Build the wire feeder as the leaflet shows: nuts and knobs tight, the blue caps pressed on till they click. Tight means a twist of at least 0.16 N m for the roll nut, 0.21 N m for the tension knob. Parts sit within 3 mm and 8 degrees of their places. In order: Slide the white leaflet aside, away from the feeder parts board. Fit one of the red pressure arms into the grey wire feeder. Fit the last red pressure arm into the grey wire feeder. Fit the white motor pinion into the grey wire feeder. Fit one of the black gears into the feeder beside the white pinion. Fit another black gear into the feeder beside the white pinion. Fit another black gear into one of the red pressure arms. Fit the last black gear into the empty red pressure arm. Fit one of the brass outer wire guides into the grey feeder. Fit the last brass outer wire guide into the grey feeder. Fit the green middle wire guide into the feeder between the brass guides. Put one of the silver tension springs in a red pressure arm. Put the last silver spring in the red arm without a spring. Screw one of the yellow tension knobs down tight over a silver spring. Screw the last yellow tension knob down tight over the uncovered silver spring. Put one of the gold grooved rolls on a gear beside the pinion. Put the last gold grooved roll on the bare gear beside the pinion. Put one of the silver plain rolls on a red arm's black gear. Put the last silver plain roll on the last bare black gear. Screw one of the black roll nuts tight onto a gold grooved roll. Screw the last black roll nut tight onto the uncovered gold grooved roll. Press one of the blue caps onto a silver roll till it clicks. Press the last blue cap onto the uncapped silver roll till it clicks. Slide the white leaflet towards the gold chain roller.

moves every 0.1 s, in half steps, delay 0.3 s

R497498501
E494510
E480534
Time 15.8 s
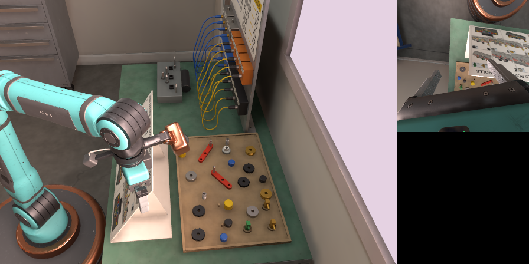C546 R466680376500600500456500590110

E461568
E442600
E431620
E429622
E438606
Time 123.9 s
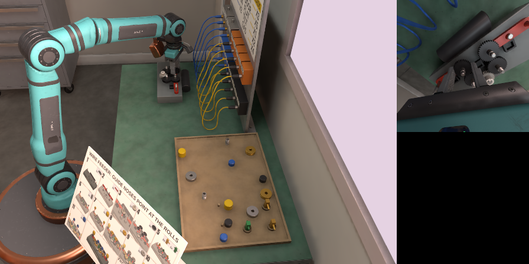C546 R478740590500600500467500406038

hold
hold
hold
R497494499
R497480499
R497460497
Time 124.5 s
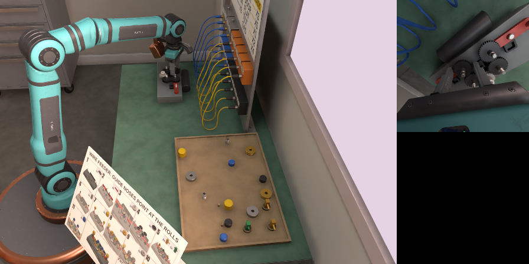C546 R478740590500600500467500406048

R499440490
R497432480500500500476
R494442447500502500500
R489458415500506500500
R488476383500510500500
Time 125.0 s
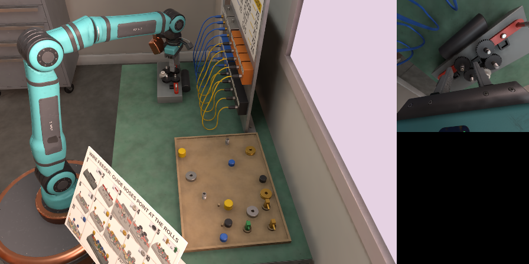C546 R478734589500600500467500406048

R489488372500514500500
R493498365500518500500
R497502365500522500500
R499504365498524501500
R503502365497524499500
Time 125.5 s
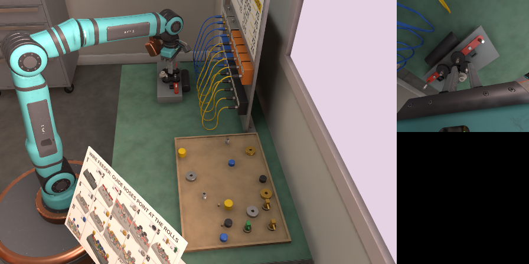C546 R476727568500600501461501408024

R507502365497524499500
R511502364499524498500
R516502364500524500500
R521504367498522501500
R527504368497522500500
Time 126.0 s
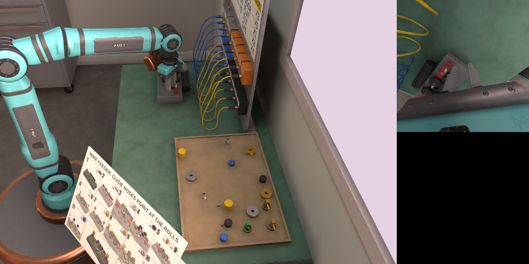C546 R477728539500600501445501416024

R531504368497524500500
R535502368499524498500
R539502370499524499500
R545502372497524500500
R551504374497524500500
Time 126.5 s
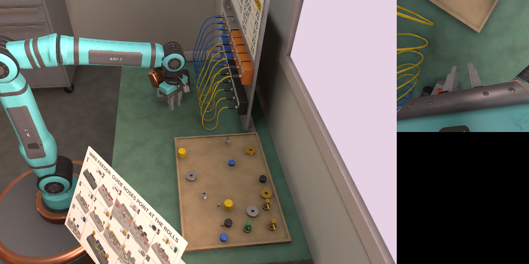C546 R482729510500600501431501427024

R558504377497524500500
R561504379498524499500
R564502383498524499500
R569502385498524499500
R575502389497522501500
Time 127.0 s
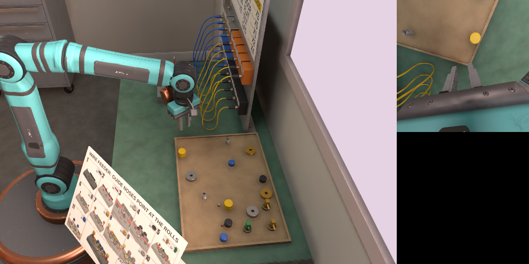C546 R493730482500600501419500441024

R578504390497522501500
R582504394498524499500
R584504397498524499500
R589502400498524499500
R593502403498524499500
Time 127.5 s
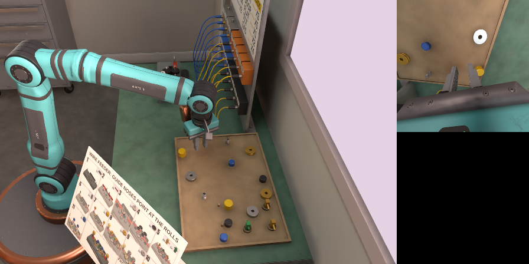C546 R509731457500600501410500456024

R598502407498524499500
R598502411498522499500
R598502415498522499500
R602502417499522498500
R604504421500520498500
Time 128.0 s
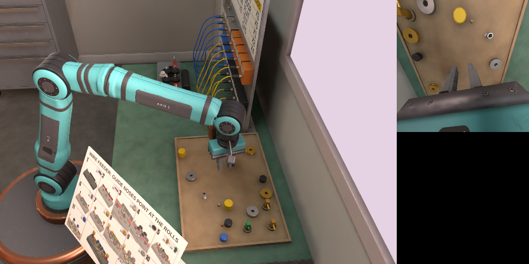C546 R529732436500600501404500473024

R604508424500518498500
R593514436500512500500
R580522446498508500500
R554526464
R532528479
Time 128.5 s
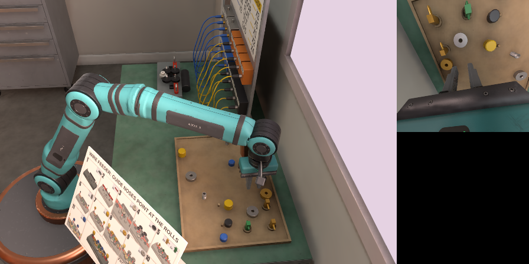C546 R553733418500600501401500488024

R513518493
hold
hold
hold
R498498500
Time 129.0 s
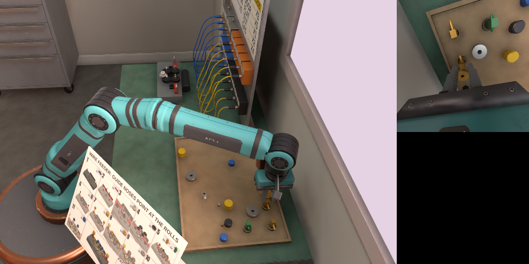C546 R563739411500600500400500491024

hold
R496498502
hold
hold
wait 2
R498508502
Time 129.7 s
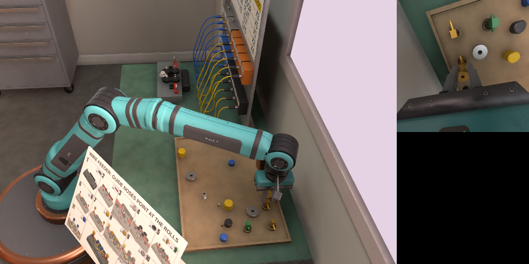C546 R562739411500600500400500490024

R498518504500498500500
R498524504
R498522502
R498518500
R498514500
R498508502
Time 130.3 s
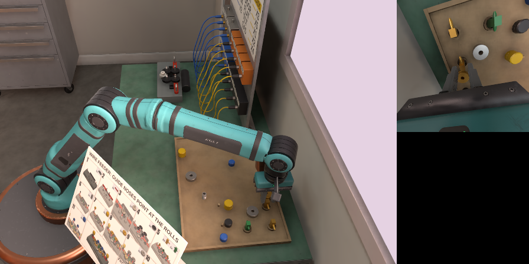C546 R562742412500600500401500490024

R498502502
hold
R498498500500500498476
hold
hold
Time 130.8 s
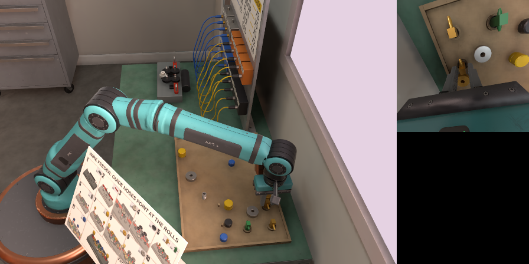C546 R563746412500600500401500490024

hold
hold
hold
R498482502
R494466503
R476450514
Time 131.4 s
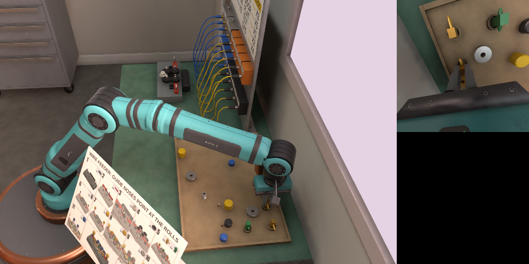C546 R563746412500600500401500490011

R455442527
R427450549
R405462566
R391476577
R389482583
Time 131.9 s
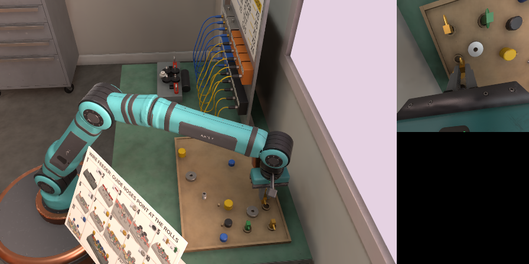C546 R558738415501600500401501490013

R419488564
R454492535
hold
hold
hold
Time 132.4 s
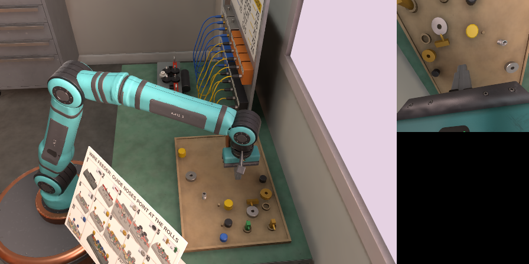C546 R537734430501600500401501489000

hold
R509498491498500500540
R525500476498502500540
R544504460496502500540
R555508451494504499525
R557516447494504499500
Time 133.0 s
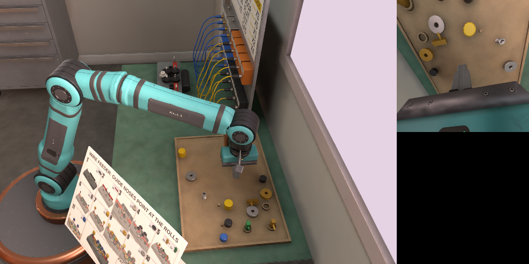C546 R537734430501600500401501490000

R553524453494504499500
R537528465
R519528481496502498500
R504516494
hold
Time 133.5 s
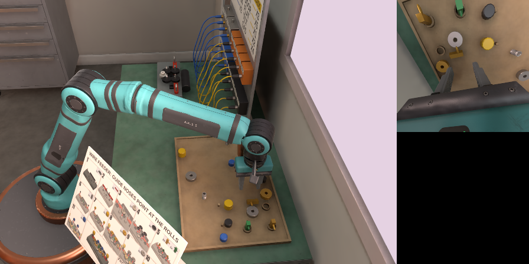C546 R549737420500600497400500492046

hold
R498498500
hold
hold
hold
hold
